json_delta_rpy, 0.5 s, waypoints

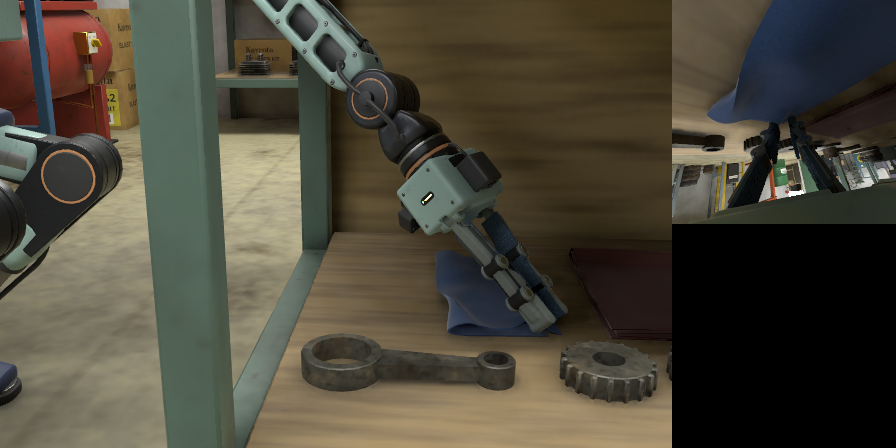R 797 -151 304, 60 -40 -69, 54 84 -2, 18. Camera 676 -875 601, -12 95 -28, 99 12 -1

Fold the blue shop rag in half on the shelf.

{"arm": {"position": {"x": -4.6, "y": -4.7, "z": -5.1}, "rotation": {"roll": 0.5, "pitch": 0.6, "yaw": -0.3}, "grip": 0.09}}
